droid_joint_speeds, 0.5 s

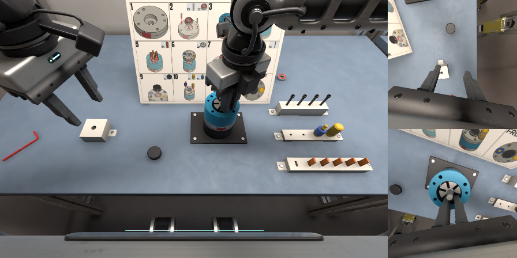R joints 97 32 -97 113 -86 85 51, 376 -81 124, 0 0 -100, 50 -87 0, 11. L joints 108 59 -93 132 -75 93 -38, 313 199 193, 0 0 -100, -93 36 0, 50. Torso joints 375. Base. Head 0 57. Camera 110 0 435, 54 0 -84, 0 -100 0

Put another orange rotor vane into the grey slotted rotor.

[0.06, 0.01, 0.05, 0.01, 0.08, 0.06, 0.00, 0.86, 0.00, 0.00, 0.00, 0.00, 0.00, 0.00, 0.00, 0.54, 0.001, 0.000, 0.000, 0.000, 0.00, 0.00]
